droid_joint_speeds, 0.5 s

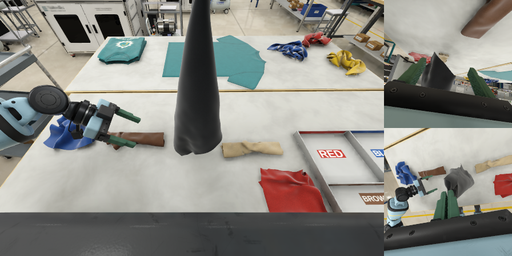R joints 144 12 -75 73 -68 105 72, 464 -13 1330, 17 18 -97, -2 -98 -19, 2. L joints 86 65 -73 112 117 -54 -54, 450 186 973, 4 -76 -65, 100 7 -1, 89. Torso joints 451. Base. Head 0 52. Camera 162 0 1358, 62 0 -79, 0 -100 0

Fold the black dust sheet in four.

[0.06, 0.02, -0.08, 0.01, 0.06, -0.04, -0.52, 0.95, -0.06, -0.09, 0.02, -0.10, 0.08, 0.01, -0.14, 0.17, -0.002, 0.000, 0.000, 0.000, 0.00, 0.00]
